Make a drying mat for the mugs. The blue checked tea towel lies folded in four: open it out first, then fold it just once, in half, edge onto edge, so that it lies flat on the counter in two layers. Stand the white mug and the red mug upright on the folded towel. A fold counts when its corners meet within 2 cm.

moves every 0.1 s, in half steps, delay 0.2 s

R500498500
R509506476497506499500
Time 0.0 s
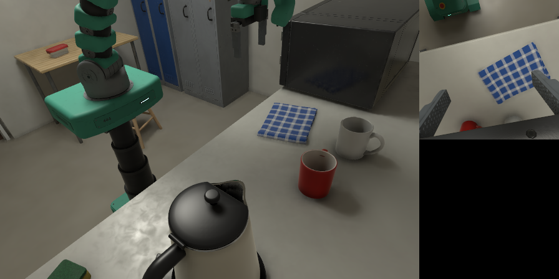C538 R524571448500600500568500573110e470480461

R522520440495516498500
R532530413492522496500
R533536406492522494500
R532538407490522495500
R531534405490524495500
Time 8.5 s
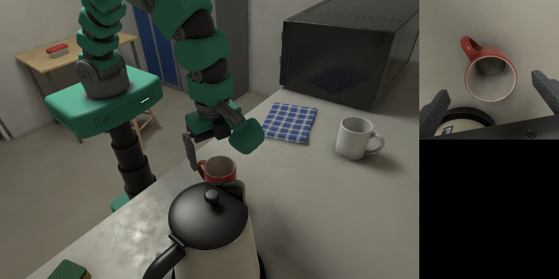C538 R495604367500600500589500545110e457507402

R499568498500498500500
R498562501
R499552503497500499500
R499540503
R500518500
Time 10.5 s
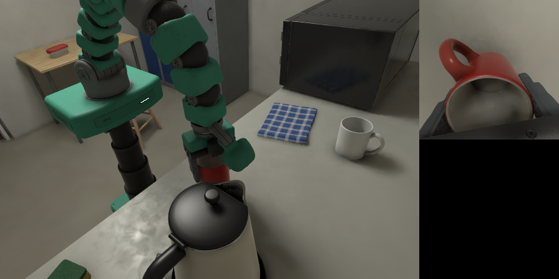C538 R490616369501600498591500541078e456512400

R398494512503538501500
R405496482503534501500
R407498458503528501500
R418498433503526501500
R427496421501524502500
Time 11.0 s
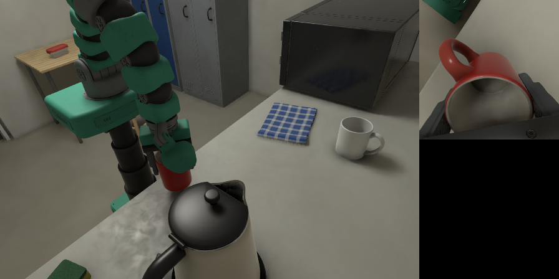C538 R467616372501600499599500514078e434505399

R430498418499522503500
R429498416498522501500
R431498416498522501500
R434500417498522501500
R444514435498518501500
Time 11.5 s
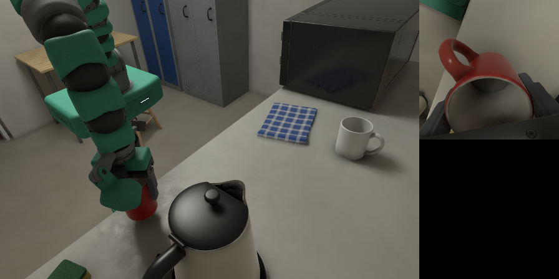C538 R445616349500600500600500490078e420509388

R459528448498514501500
R478532474
R492526490
R498514501
hold
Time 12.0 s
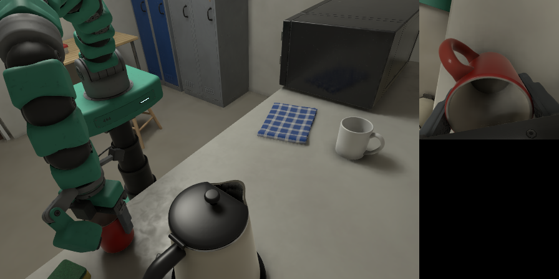C538 R435622336500600500598500478078e415517380

hold
R498496501
hold
hold
hold
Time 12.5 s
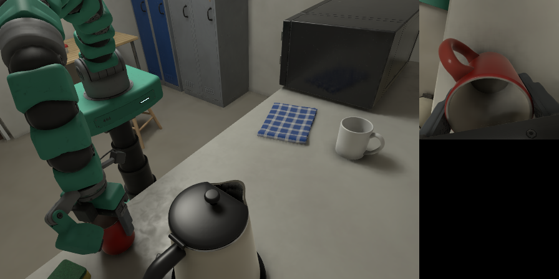C538 R435623336500600500598500478078e416519379

R500498500500500500532
hold
hold
hold
R499480503
R499440503
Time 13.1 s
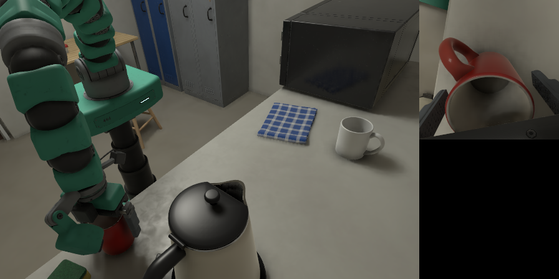C538 R435623336500600500598500478110e416519379

R502406506
R511398513500498500500
R529412528498492501500
R554446551496486501500
R570474569496482501500
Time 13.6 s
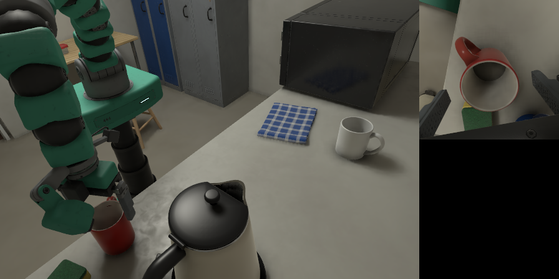C538 R435610336500600499598500478110e415508384

R576488575496480499500
R576490575496478499500
R579490577496478499500
R580488574496480499500
R581492576496480499500
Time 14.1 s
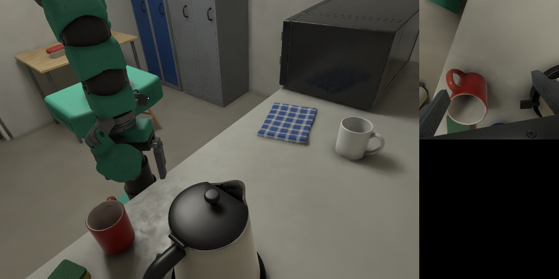C538 R453599354500600494600500495110e424497397

R585494570495480498500
R590494564496478499500
R593496561496478499500e562502538
R597498554495478498500e561504536
R599500549494478496500
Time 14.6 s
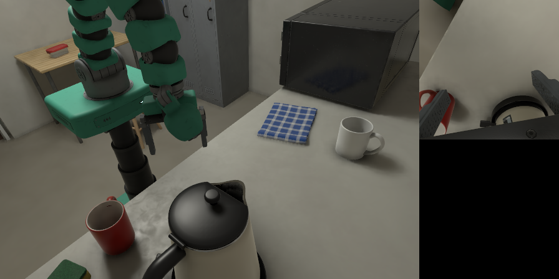C538 R473597370502599488599500512110e440492411

R603502541494478494500
R607504535494478494500
R608504526493478492500
R611504523491478492500
R609504522491478492500
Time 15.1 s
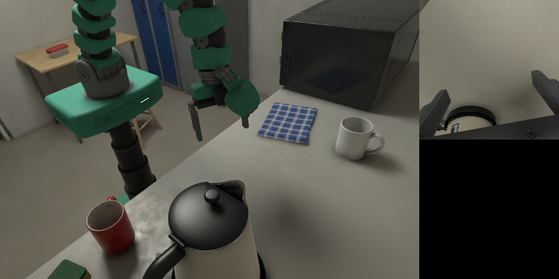C538 R503598384507598483594499534110e458495420

R613504521491478492500
R612504519491478492500
R610504519491478492500
R611506521491478492500
R610504519491478492500
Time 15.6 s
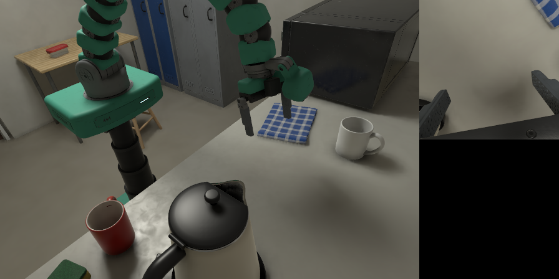C538 R532599389515596478585498552110e477502428

R611506521491478492500
R610504519491478492500
R608506520491478492500
R612504519491480492500
R611506517491480492500
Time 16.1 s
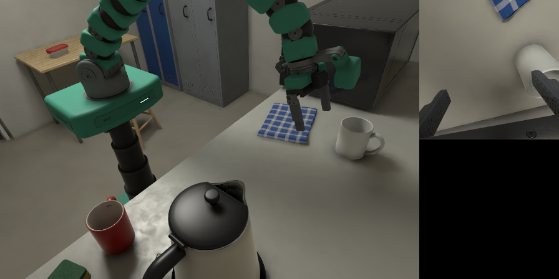C538 R562601394524594475573499568110e496514435

R594506516493482492500
R550502510496488493500
hold
R500494500
hold
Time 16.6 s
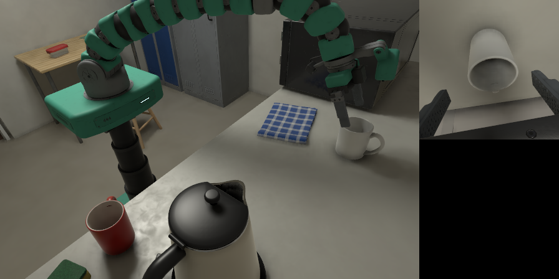C538 R586603398532592475562500579110e511530439

hold
R505528496
R514560491
R517574488
R514566491
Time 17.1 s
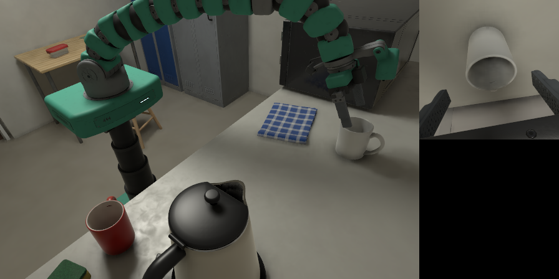C538 R586604398533591475561500579110e511531439

R513552494
R509544495
R504524494
hold
hold
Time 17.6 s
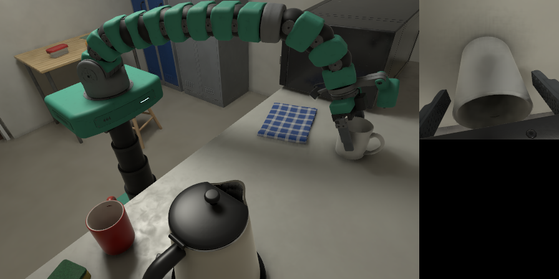C538 R590622396532591475561500579110e515547437

R501496502497500499460
R501496502498500501460
R499496503500500500460
R498496501500500500465
hold
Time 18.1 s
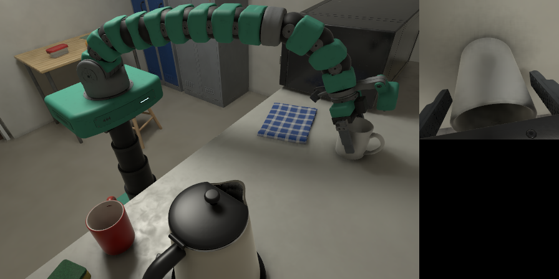C538 R591622395533591474561501579090e516548437

hold
hold
hold
R485464494
R469434489
R439436483501506497500e456416496
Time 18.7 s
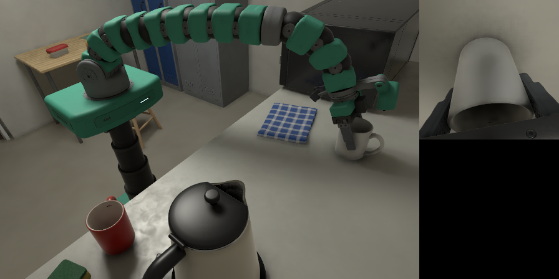C538 R591622395533591474561501579078e516548437

R417468480500510500500e447424493
R401488481501510502500
R395490479501510504500
R394494479501510504500
R390496476501512502500
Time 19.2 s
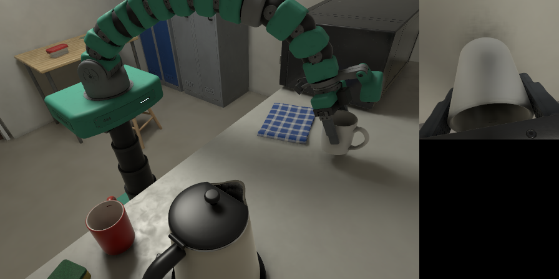C538 R574613390533590472565500576078e503528435

R390496474503512501500
R392496474503510501500
R390498476503510503500
R391496478501512504500
R390498476501512504500
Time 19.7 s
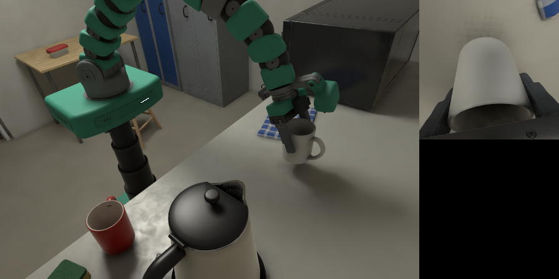C538 R549613385530590469572500570078e484515426

R394498473501510502500
R390498474503512501500
R390498476503512501500
R394496473501512502500
R392500469501510502500
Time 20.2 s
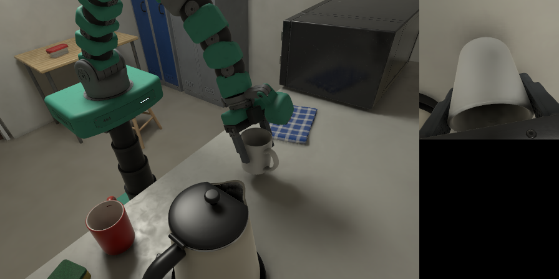C538 R518613377526591467579500562078e468507421

R397502463501510502500
R397502463501510502500
R398500461501510502500
R400500456500510500500
R402502455500512500500
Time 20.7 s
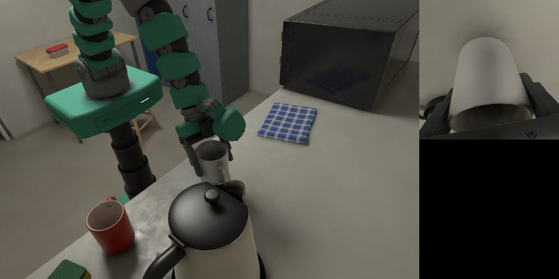C538 R491614369523591465584500554078e452503415

R403504457501510502500
R423520465501508502500
R450538477
R478540491
R490530497500502500500
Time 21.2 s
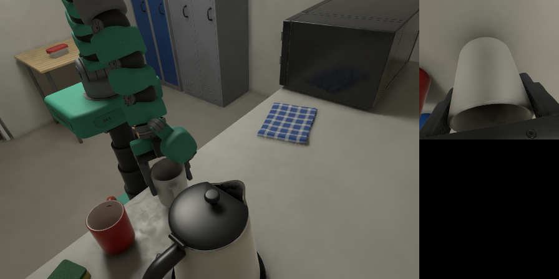C538 R466616357520591463588500547078e435504406

R498514501
hold
hold
R500496500500500500500
hold
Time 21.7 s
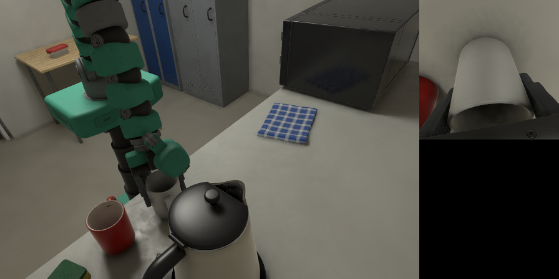C538 R463622356519591462589500546078e438508404

hold
hold
R500496500
hold
hold
hold
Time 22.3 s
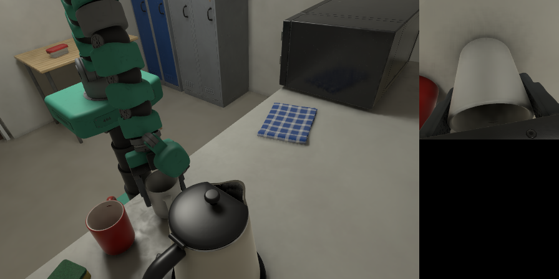C538 R463622356519591463589501546078e438508404

hold
R500500500500500500532
R500504500
R500508500
hold
R498478507
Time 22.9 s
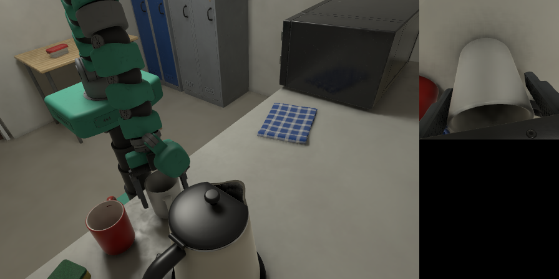C538 R463623355519591463589501546092e438509404

R493434515
R497406528502498499500
R514408542505494502500
R543434551508490506494
R569468561511484507500
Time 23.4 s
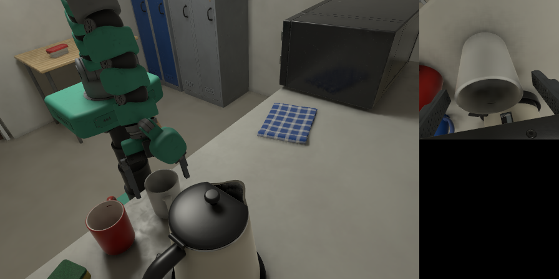C538 R462612358519591463589500546110e432500408

R584494566513480508489
R590502571514480510500
R590502571513480508496
R589500569511480509500
R589502569511480509496
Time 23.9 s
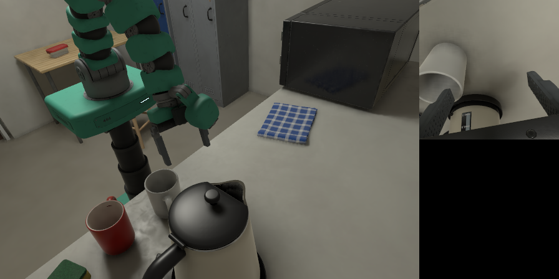C538 R480604374518595474581501558099e437495415

R586506572513480508500e560522509
R585508570511482507500
R583512571508482506500
R584514573506484506496
R581518571506486504500
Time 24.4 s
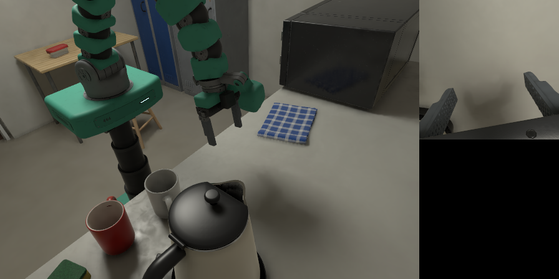C538 R504606393513598487569500572091e455499419

R580520574504486505500
R578522573504486505500
R578524575504486505496
R578524573504488505500
R576528573504488505500
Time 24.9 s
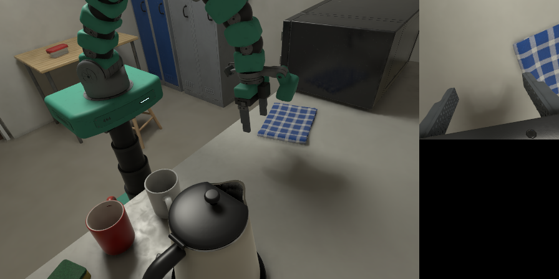C538 R526612413507600494559500581087e476507430

R580524572503486503500
R576528573504486505497
R577530571503486503500
R562540557503488503500
R534550533
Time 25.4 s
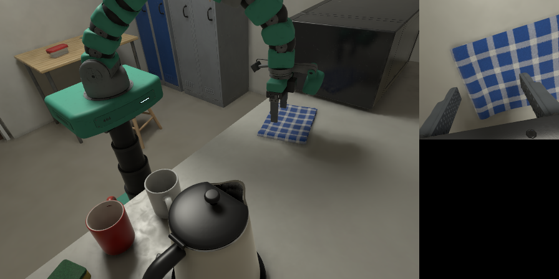C538 R547619432502600499548500588080e498518446

R510550511
R501524502
hold
hold
hold
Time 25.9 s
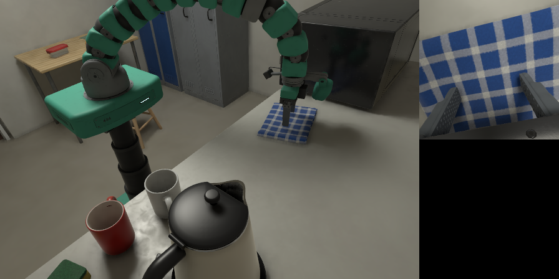C538 R555630441499600501543500590080e507530454

R499502498
R500506500
R498508501
R498508501
R498508501
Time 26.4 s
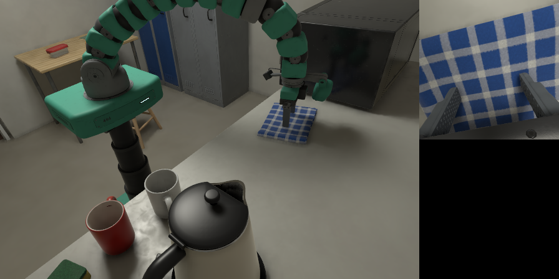C538 R556631440500600501544499590080e507530453

R498510501
R498510501
R498498501
hold
hold
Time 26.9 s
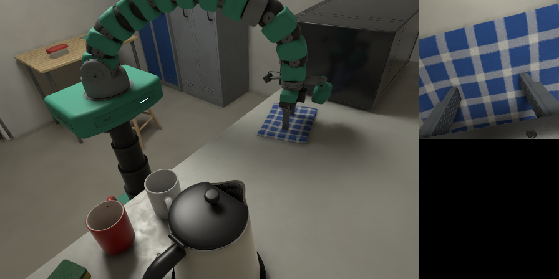C538 R556633440500600500544499590080e508532453

hold
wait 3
R509498490497504499500
R527500474496510495500
R538500462496514493500
R543498458495516491500
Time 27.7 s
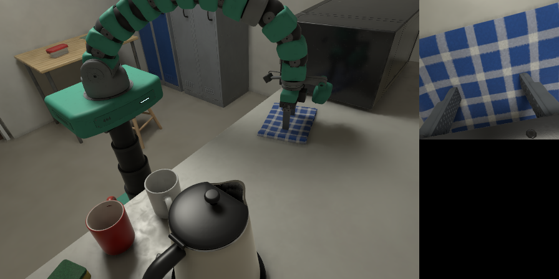C538 R556633440500600500545500590080e508532453

R545498459493516492500
R545496457493516492500
R543498458493516492500
R543496458493516492500
R543498460493516492500
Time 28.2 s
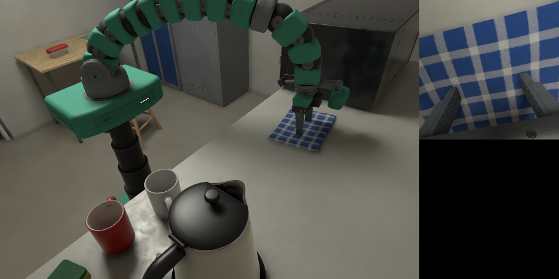C538 R567633429505600496557500582080e513539451

R545496457492516490500
R531498466494512494500
R516496484496506495500
hold
hold
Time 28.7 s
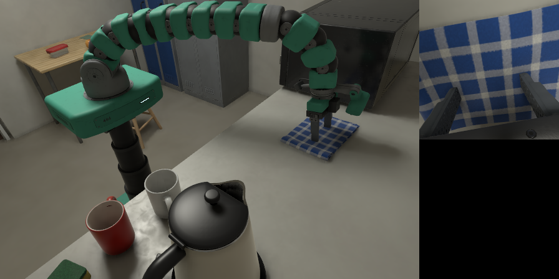C538 R577633419510599490567500574080e517550450

R500498500
R498496501500500500490
R501482515
R503460533503502503490
R504458560504504505482
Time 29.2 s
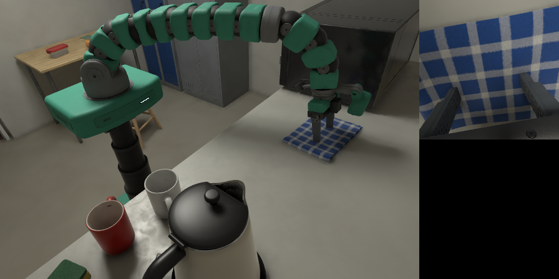C538 R577633419511599490568500573080e517550450

R503480582507506508470
R505504589507506508500
R504520575506506506500
R500526549
R499524522503500503500
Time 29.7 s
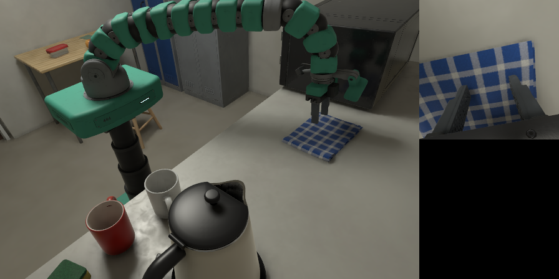C538 R579628435506600494571500571040e519547459

R499514504
hold
hold
hold
hold
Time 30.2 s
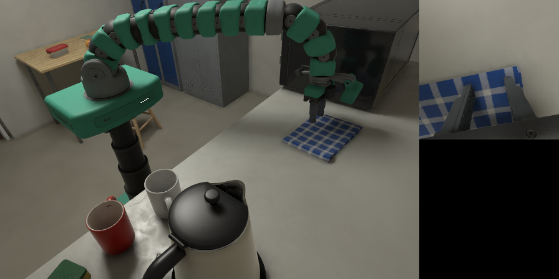C538 R579633441504600496571500570040e521550462

R498502501
hold
R498502501
R498504501500500500490
R498504501500500500490
R498502501498500501490
hold
R498504501499500503490
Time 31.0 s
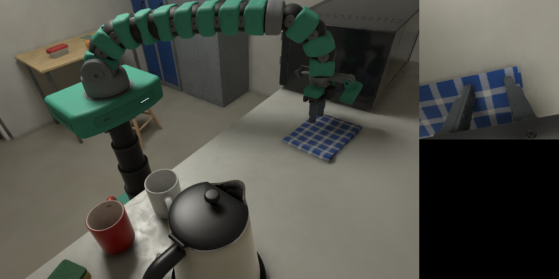C538 R579633441505600496571499570040e521550461

R498504501501500502490
R497504499500500500490
R497504499498500501490
R498502501498500501490
R499502503500500500494
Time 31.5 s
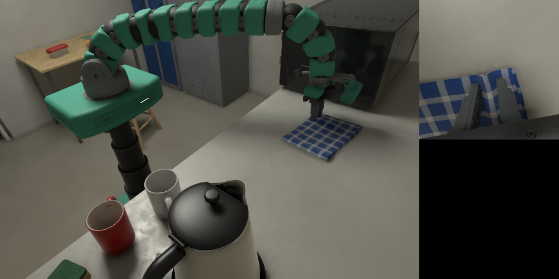C538 R579633441505600496572499570021e521550461

R499502503500500500494
hold
hold
hold
hold
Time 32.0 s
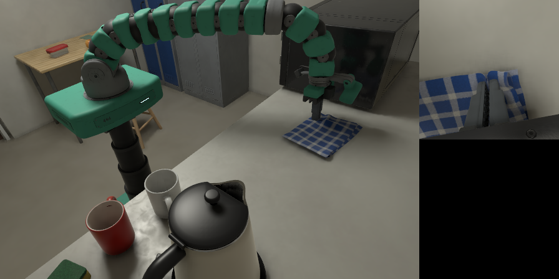C538 R579633441504600495572500570004e520550462

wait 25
R501504502
hold
R499502503
hold
hold
hold
hold
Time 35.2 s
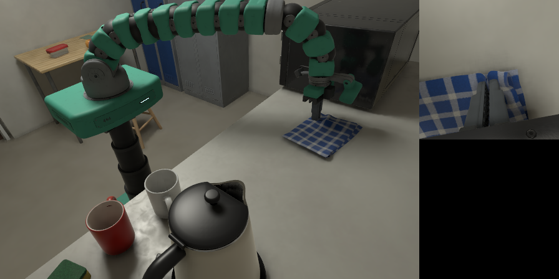C538 R579633441504600495572500570004e520550462

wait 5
R487460487504486505500
R474426473507472508500
R469424466506466506500
R473444471503464503500
R471460470503462501500
R469464464503462501500
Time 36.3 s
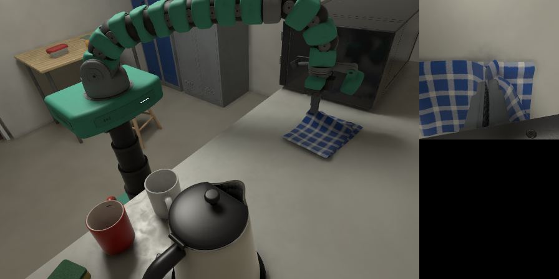C538 R574621436501600499557500582003e518541456

R467472467501464502500
R466478463501464502500
R451480449501464502500
R435484433501464502500
R428488425502466499500
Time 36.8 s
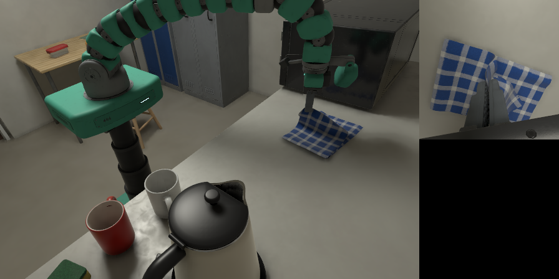C538 R565615426500600500525500597003e512530448

R427494423502466499500
R423500423501466502500
R428508425501466502500
R432516432500466500500
R438524437500464500500
